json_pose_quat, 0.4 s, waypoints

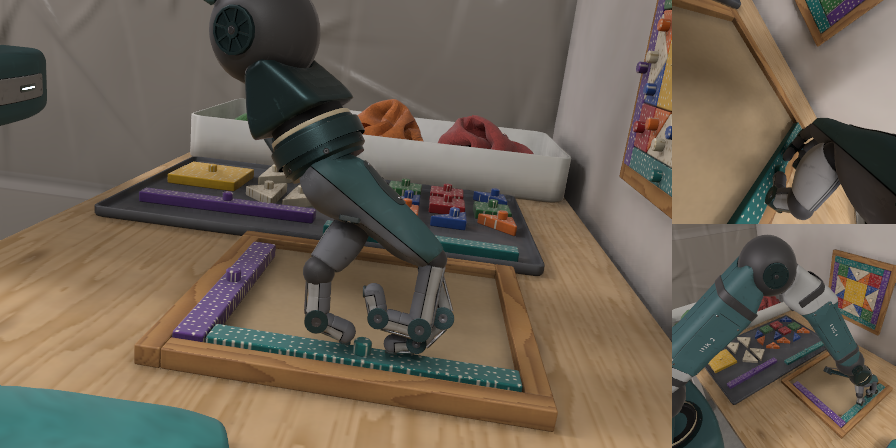R 584 -223 811, -8 -27 -96, 100 -1 -8, 10, tips 17 29 106, 18 64 107, 7 44 74. Base. Camera 586 -661 1033, -7 96 -28, 99 10 9
{"arm": {"position": [0.584, -0.223, 0.811], "rotation": [0.066, 0.700, 0.699, -0.127], "gripper": 0.010, "thumb": [0.017, 0.029, 0.106], "index": [0.018, 0.064, 0.107], "middle": [0.007, 0.044, 0.074]}, "base": [0.000, 0.000, 0.000]}

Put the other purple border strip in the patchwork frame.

{"arm": {"position": [0.577, -0.175, 0.843], "rotation": [-0.033, 0.772, 0.631, -0.076], "gripper": 0.011, "thumb": [0.018, 0.029, 0.106], "index": [0.018, 0.065, 0.107]}}
